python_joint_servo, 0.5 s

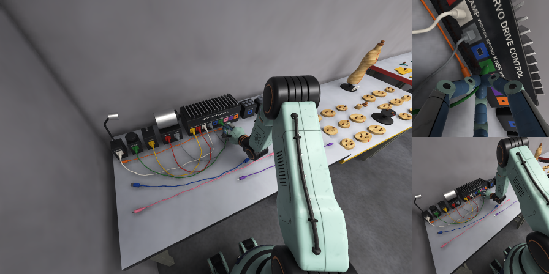R joints 24 48 114 -32 -66 65, 598 -154 48, 95 10 -30, 25 -81 53, 0, tips 0 -8 146, 7 4 147, -6 5 146. Torso joints 255. Base. Camera 47 181 681, 62 -24 -75, -37 -93 0
arm.servo_j([0.411, 0.834, 1.991, -0.560, -1.152, 1.133])
arm.gripper.move(0.000)
arm.move_thumb(0.000, -0.008, 0.146)
arm.move_index(0.007, 0.004, 0.147)
arm.move_middle(-0.006, 0.005, 0.146)
torso.move(0.255)
base.move(0.000, 0.000, 0.000)

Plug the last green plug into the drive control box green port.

arm.servo_j([0.355, 0.784, 2.028, -0.403, -1.047, 1.122])
arm.move_thumb(0.000, 0.001, 0.142)
arm.move_index(0.006, 0.003, 0.146)
arm.move_middle(0.003, -0.002, 0.140)
